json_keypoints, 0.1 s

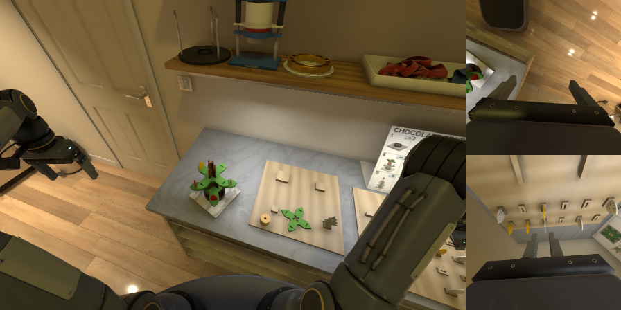R 243 -720 983, -21 -53 -82, 93 -36 -1, 22. L 400 463 1164, 0 0 -100, 0 100 0, 110. Base. Camera 53 -3 1586, 70 -2 -71, -3 -100 0
{"right": {"points": [268.4, -656.4, 1081.1, 223.6, -712.7, 982.8, 262.7, -727.7, 982.4]}, "left": {"points": [400.2, 462.8, 1283.5, 399.9, 527.8, 1163.5, 399.9, 397.8, 1163.5]}, "base": [0.0, 0.0, 0.000]}

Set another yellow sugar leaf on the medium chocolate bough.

{"right": {"points": [265.9, -670.0, 1052.7, 221.1, -726.3, 954.4, 260.1, -741.4, 954.1]}, "left": {"points": [400.4, 462.5, 1283.6, 400.1, 527.6, 1163.6, 400.1, 397.6, 1163.5]}, "base": [0.0, 0.1, 0.000]}
